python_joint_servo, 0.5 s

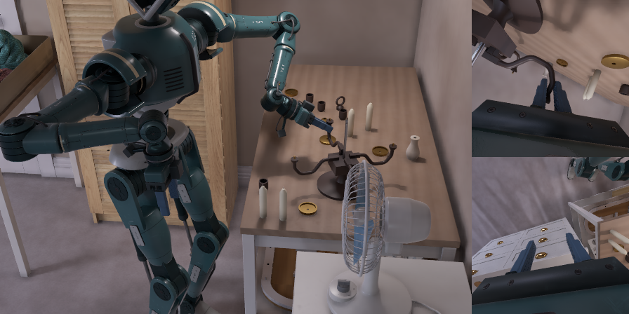R joints 79 95 -74 130 -88 88 -161, 317 -376 1071, 8 2 -100, -29 96 -1, 60. L joints 72 61 -116 126 -3 -87 134, 448 320 950, 78 39 -49, -55 81 -23, 14. Torso joints 481. Base. Camera 1047 -1286 1940, -43 72 -54, 87 49 -3
right.servo_j([1.376, 1.657, -1.299, 2.278, -1.541, 1.538, -2.812])
right.gripper.move(0.060)
left.servo_j([1.259, 1.059, -2.030, 2.205, -0.054, -1.523, 2.341])
left.gripper.move(0.014)
torso.move(0.481)
base.move(0.000, 0.000, 0.000)

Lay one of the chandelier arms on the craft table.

right.servo_j([1.375, 1.658, -1.301, 2.275, -1.542, 1.536, -2.815])
left.servo_j([1.243, 1.048, -2.029, 2.190, -0.065, -1.518, 2.347])
left.gripper.move(0.007)
